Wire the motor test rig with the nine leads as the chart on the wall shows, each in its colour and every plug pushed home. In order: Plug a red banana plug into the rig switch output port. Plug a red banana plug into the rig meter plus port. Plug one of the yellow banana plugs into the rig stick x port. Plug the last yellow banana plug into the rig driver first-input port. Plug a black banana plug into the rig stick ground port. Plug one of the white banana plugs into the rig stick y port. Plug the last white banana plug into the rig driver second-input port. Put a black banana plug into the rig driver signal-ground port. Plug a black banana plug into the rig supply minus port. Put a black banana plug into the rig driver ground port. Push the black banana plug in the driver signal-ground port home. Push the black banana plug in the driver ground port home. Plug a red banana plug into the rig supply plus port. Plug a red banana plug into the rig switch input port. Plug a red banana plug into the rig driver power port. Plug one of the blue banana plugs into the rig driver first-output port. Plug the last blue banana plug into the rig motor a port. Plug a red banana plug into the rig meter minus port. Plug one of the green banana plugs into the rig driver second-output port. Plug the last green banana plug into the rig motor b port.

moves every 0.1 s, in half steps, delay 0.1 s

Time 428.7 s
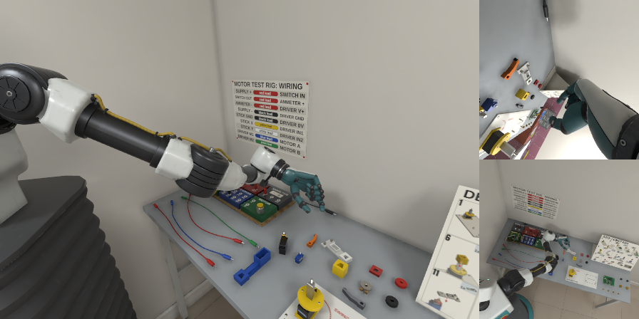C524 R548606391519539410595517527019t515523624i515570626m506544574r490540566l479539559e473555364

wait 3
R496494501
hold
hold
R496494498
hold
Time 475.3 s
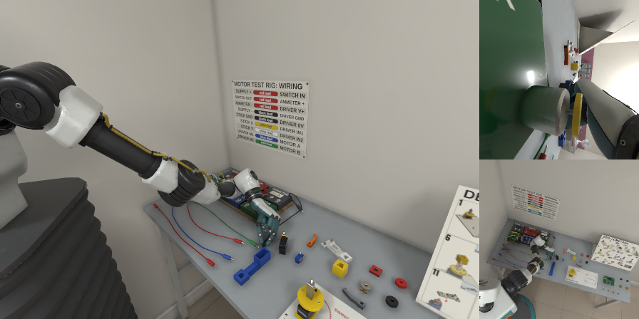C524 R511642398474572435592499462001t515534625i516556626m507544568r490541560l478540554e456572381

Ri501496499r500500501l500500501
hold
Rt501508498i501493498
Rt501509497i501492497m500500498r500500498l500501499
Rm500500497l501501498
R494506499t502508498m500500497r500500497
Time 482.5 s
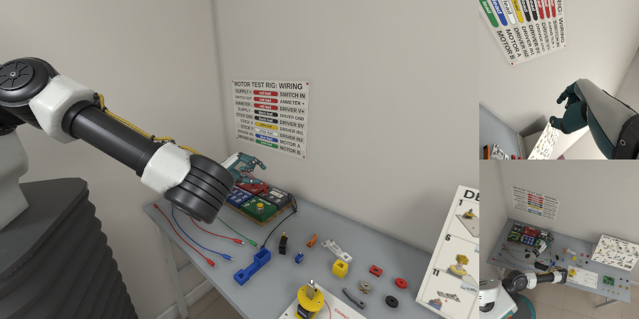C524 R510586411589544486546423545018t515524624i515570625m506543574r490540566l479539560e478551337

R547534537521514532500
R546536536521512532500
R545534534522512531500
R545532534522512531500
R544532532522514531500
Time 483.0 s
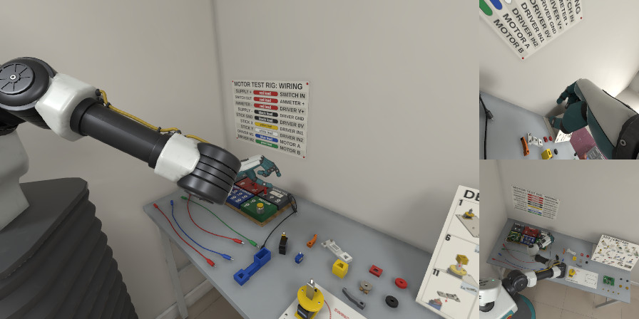C524 R522596420572568487569432525018t515524624i515570625m506543574r490540566l479539560e481548346

R544530532521512532500
R542530531522512533500
R541530529522510533500
R540530528522510531500
R539528526522510531500
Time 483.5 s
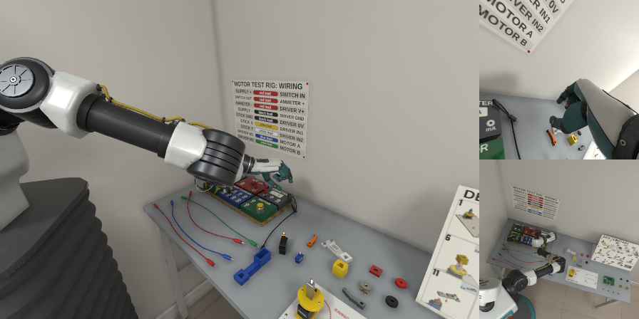C524 R532606427549587495587451505018t515524624i515570625m506543574r490540566l479539560e484544353

R537528523525510531500
R534528520525508531500
R532530516525508531500
R529530516525506531500
R526534515529506529500
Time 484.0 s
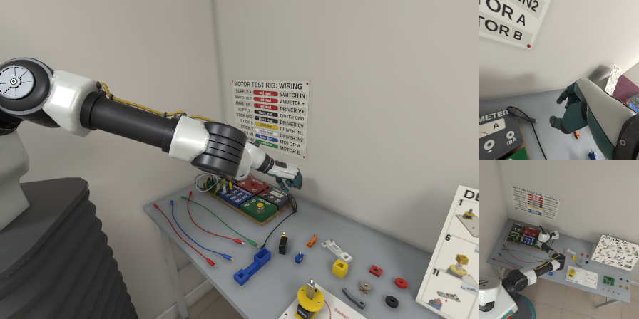C524 R541614433525596511597476490018t515524624i515570625m506543574r490540566l479539560e485542357

R527540513529504526500
R519546509525502521500
R508548501521500515500
R499538498
R498516497506500501500
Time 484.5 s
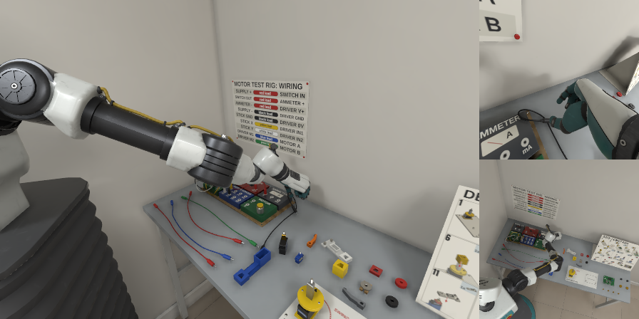C524 R546625437506595532599499485018t515524624i515570625m506543574r490540566l479539560e482549359

hold
hold
hold
hold
hold
R494500502490488500500
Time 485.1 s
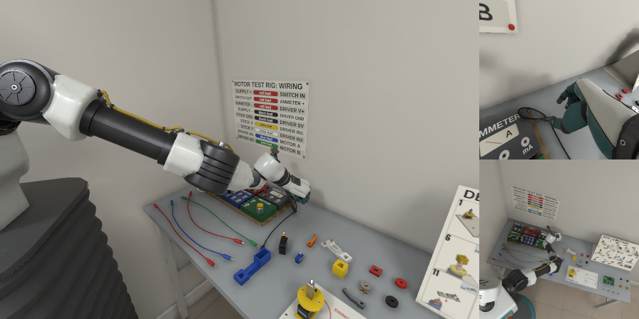C524 R546628437505594534599500485018t515524624i515570625m506543574r490540566l479539560e480551359

R494504505479478498500
R493508508473472497500
R493508508472472499500
R492508506472472499500
R492508506472472496500
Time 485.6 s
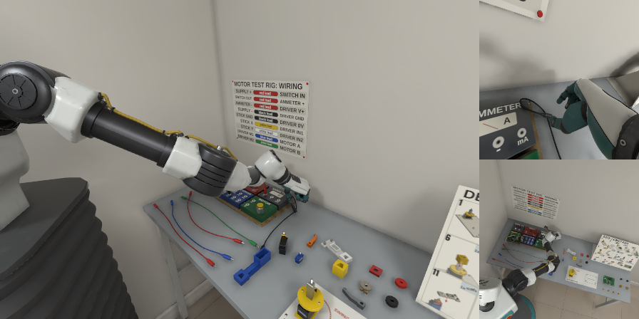C524 R545630438501599515600498506018t515524624i515570625m506543574r490540566l479539560e477555364

R494508505472472496500
R494508505473472497500
R492506506473472497500
R492506506476474498500
R494502505483482497500
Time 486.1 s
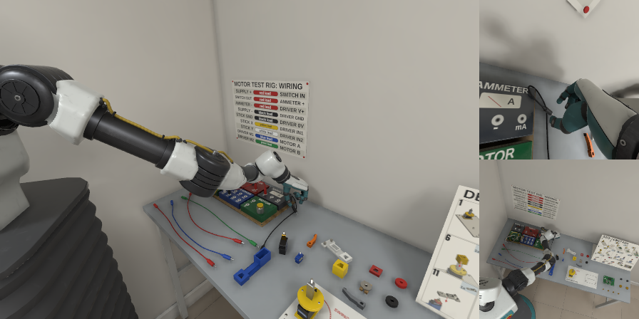C524 R544633438502600495596499528018t515524624i515570625m506543574r490540566l479539560e474559370

hold
R496496498
hold
hold
hold
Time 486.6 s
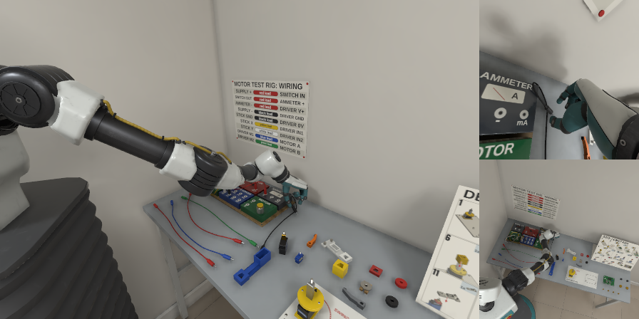C524 R544634439503599490594500533018t515524624i515570625m506543574r490540566l479539560e472560373

hold
R497504502500498500500t500505500i500496500
R494514505500496500500
R492522506500496500500t500505500
R494522505t500505500i500496500
R494518502t500504500i500496500
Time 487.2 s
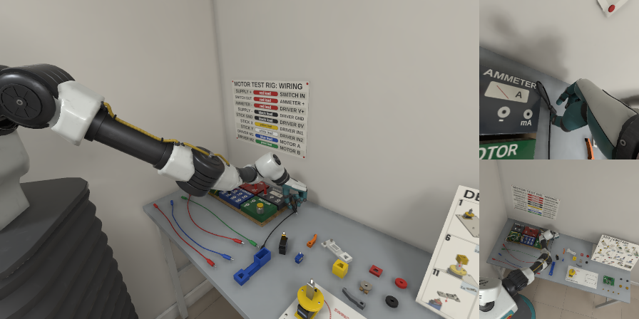C524 R544637440503599490594501535011t515529624i515566625m506543574r490540566l479539560e470562376

R494512499t500504500i500496500
Rt500504500i500496500
R496498498t500505500i500496500
Rt500505500i500496500
Rt500505500i501495500
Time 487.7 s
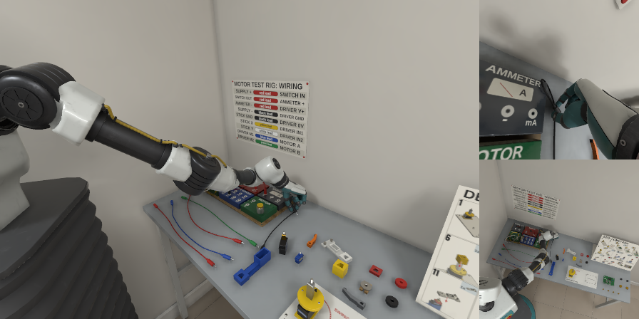C524 R544640440503599490594500535001t515536625i516561626m506543574r490540566l479539560e467563380

Rt500503499i500497499
Rt500507497i501492497m500500498r500500498l500500498
Rt501508497i501491497m500500497r500500497l501500497
Rt501509497i501491497m500500497
Rm500500497r500500497l501501497
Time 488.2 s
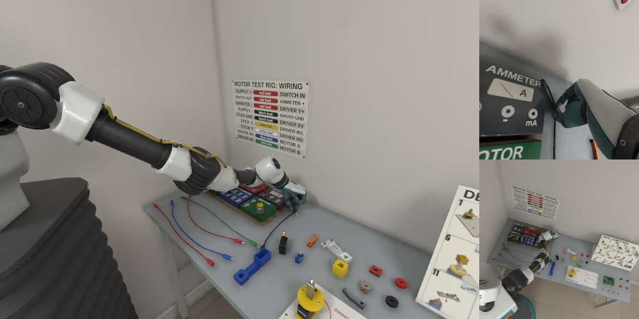C524 R544640440503599490594500535000t515537624i516559625m506544572r490540563l479539557e467563380

Rm500500497r500500497
Rm500500497l500500498
R495492496m500500497r500501497l500500498
hold
Rm500500497r500501497l500501498
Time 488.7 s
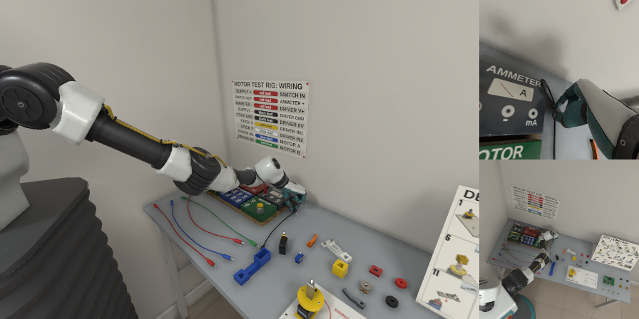C524 R543640440503599490594500535000t515537624i516559625m507544568r490541559l479540554e467563379

hold
Rm500500497r500501498l500501498
hold
R498486497497500500500
R500470497494502499500m500501498r500501499l500501499
R501450494488502494500
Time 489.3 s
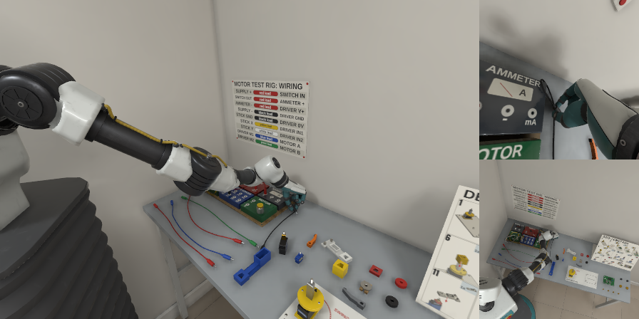C524 R544639440503599489594501535000t515537624i516559625m507544564r490542557l478541551e467563379

R496434488481502487500
R490426480475502479500
R487428472474502475500
R485436466475500469500
R483444460476498468500
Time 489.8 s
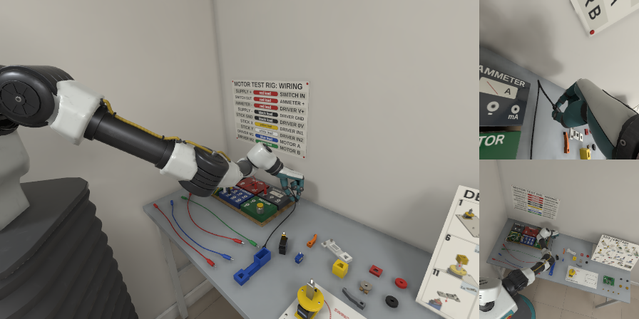C524 R543624435517594472594493534000t515537624i516559625m507545562r490542556l478542551e473560371

R481448457478498467500
R478452454478500467500
R476454451480500465500
R474454447480498465500
R467456445481496464500
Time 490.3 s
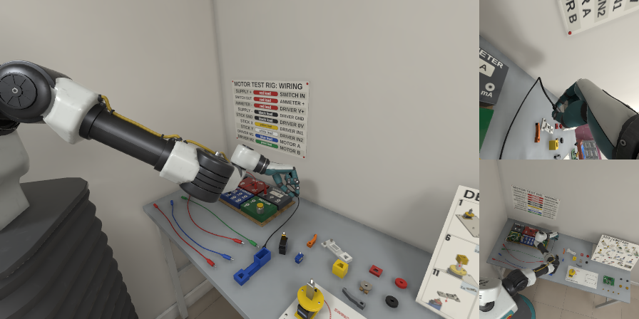C524 R539612424543579457588473538000t515537624i516559625m507545562r490542556l478542551e476557361

R459458444482494466500
R447462442485492466500
R440464442487492465500
R432466441488490467500
R427468442490488470500
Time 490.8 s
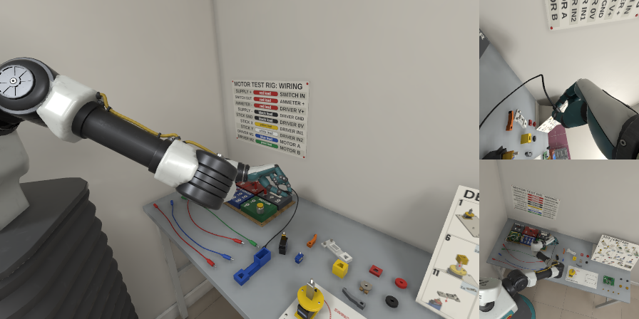C524 R529603410566557452575454547000t515537624i516559625m507545562r490542556l478542551e479553348

R423468445493484473500
R419470450495484476500
R416468457497482482500
R414466464499482486500
R415466468501482487500
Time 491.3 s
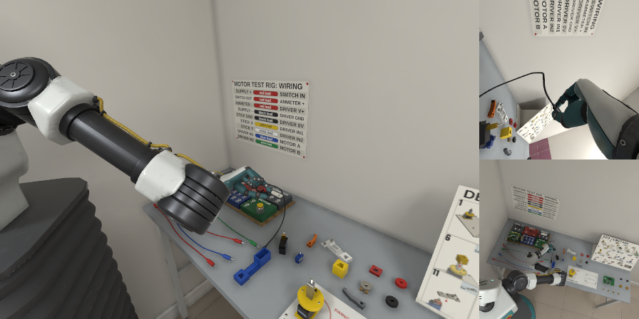C524 R510594398582541460557443559000t515537624i516559625m507545562r490542556l478542551e475554334

R413466472503484490500
R415466473504486495500t502509497
R425468476504490499500
R447476482504494499500
R471486491
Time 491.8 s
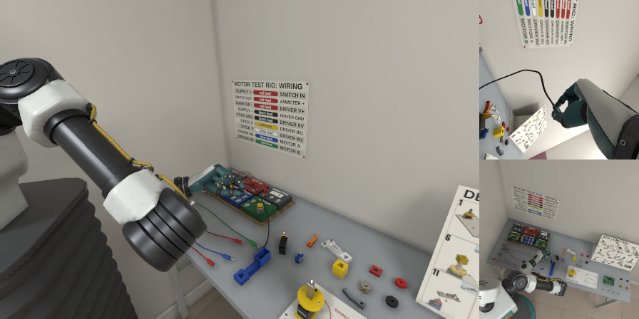C524 R491586391588537472547438563000t516537624i516559625m507545562r490542556l478542551e466558321

hold
hold
hold
hold
hold
hold
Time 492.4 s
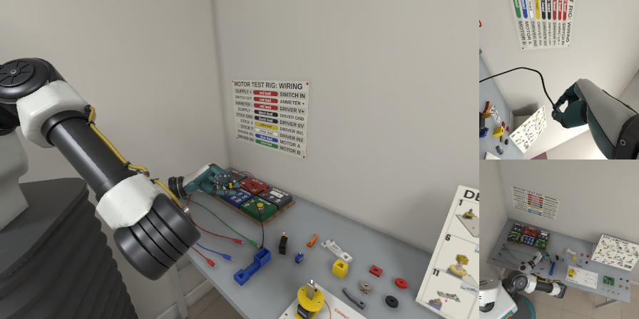C524 R490585391589537473546437563000t516537624i516559625m507545562r490542556l478542551e464559318

hold
R496500505
R495502506
hold
hold
hold
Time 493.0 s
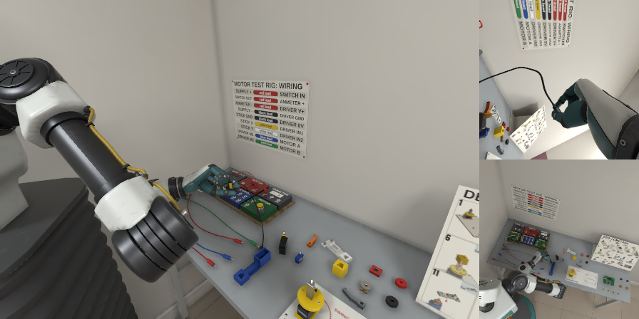C524 R489586391589537472546437562000t516537624i516559625m507545562r490542556l478542551e463560318

hold
R488476504495496494500
R475454506492492486500
R463434507490490480500
R460430507490490480500
R460424510491492482500
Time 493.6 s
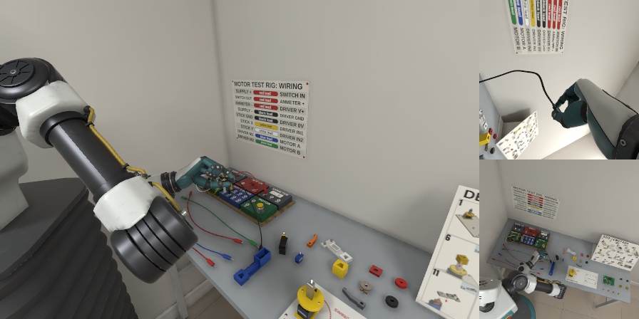C524 R485577392593528475537436568000t516537624i516559625m507545562r490542556l478542551e463560318

R462424516493494483500
R462424523498498487500
R465424526501502492500
R465424530506506498500
R466426535511508505500
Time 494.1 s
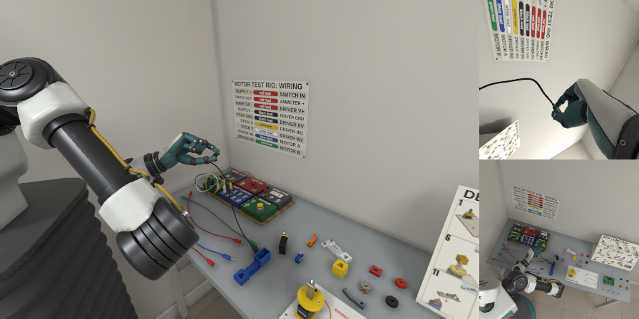C524 R476557397596518476529435570000t516537624i516559625m507545562r490542556l478542551e462565324

R467426539517508510500
R466428545519510516500
R462432550521508522500
R459442555522504526500
R455456558520500530500
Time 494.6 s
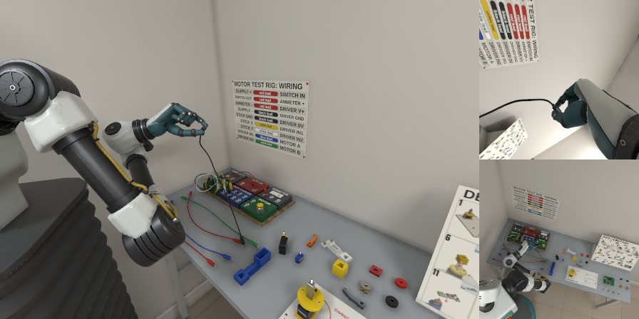C524 R469542406591533473542430558000t516537624i516559625m507545562r490542556l478542551e449581343

R455466558516496533500
R457476554515492534500
R463486547512488531500
R477492529507490520500
R488496511
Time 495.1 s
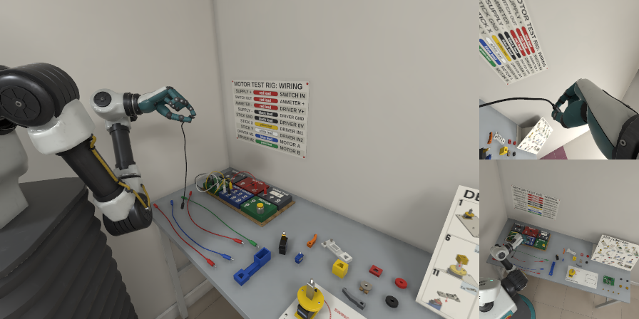C524 R459537420579559483558437552000t516537624i516559625m507545562r490542556l478542551e420589374

hold
hold
hold
hold
hold
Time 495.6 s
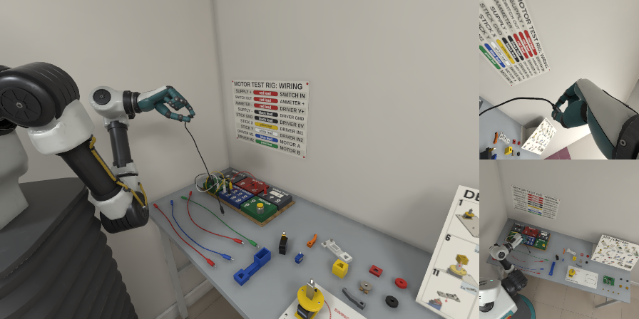C524 R459537420578560485558437552000t516537624i516559625m507545562r490542556l478542551e417589376

hold
hold
R498496497
hold
hold
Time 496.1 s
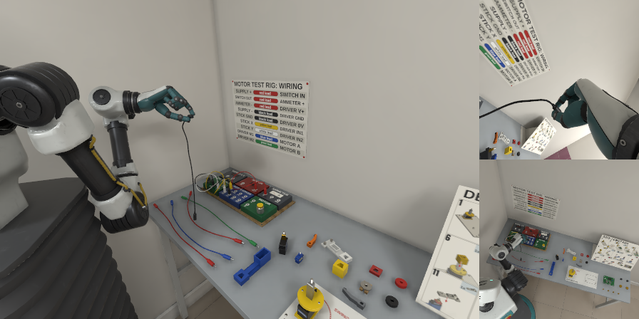C524 R459537420578560485558437552000t516537624i516559625m507545562r490542556l478542551e417589376

hold
hold
hold
hold
hold
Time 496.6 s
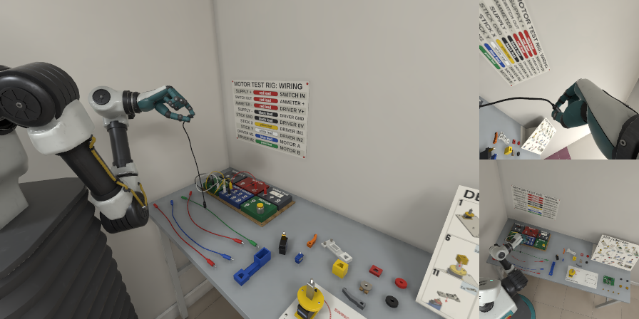C524 R459537420578560485558437552000t516537624i516559625m507545562r490542556l478542551e417589376

hold
hold
hold
hold
hold
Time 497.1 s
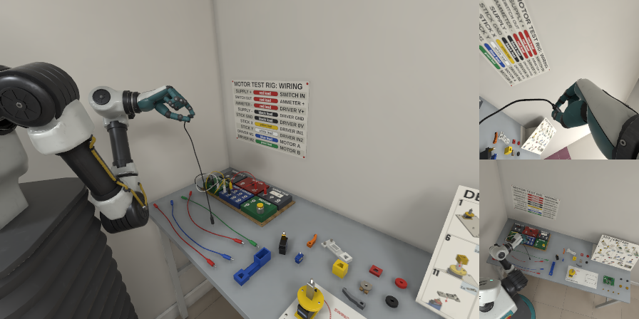C524 R459537420578560485558437552000t516537624i516559625m507545562r490542556l478542551e417589376

hold
hold
hold
hold
hold
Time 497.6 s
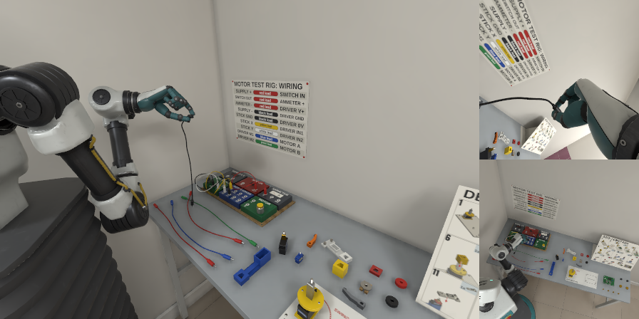C524 R459537420578560485558437552000t516537624i516559625m507545562r490542556l478542551e417589376

hold
hold
hold
hold
hold
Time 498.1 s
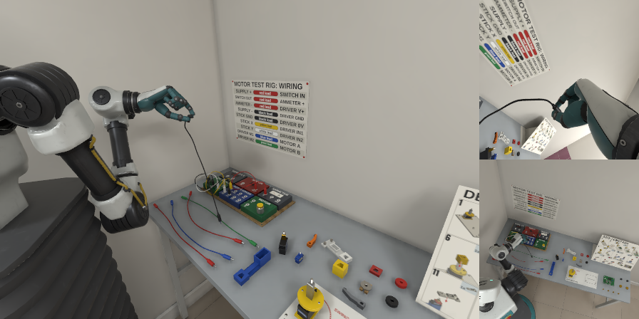C524 R459537420578560485558437552000t516537624i516559625m507545562r490542556l478542551e417589376

hold
hold
Rt500508498
hold
hold
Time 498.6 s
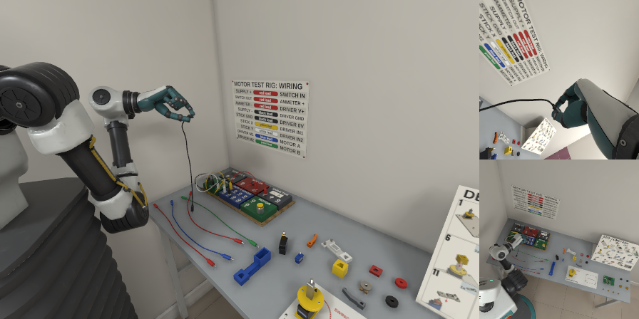C524 R459537420578560485558437552000t515537624i516559625m507545562r490542556l478542551e417589376

hold
Rt502509497
hold
hold
hold
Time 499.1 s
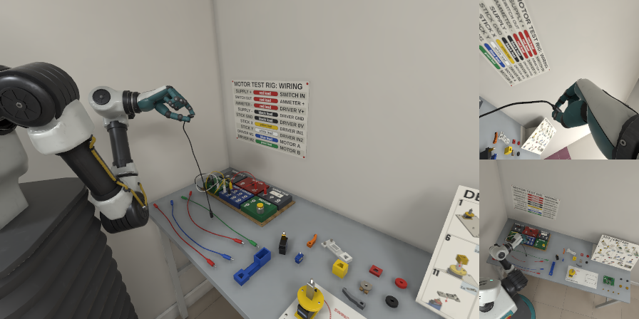C524 R459537420578560485558437552000t515537624i516559625m507545562r490542556l478542551e417589376

hold
hold
hold
hold
hold
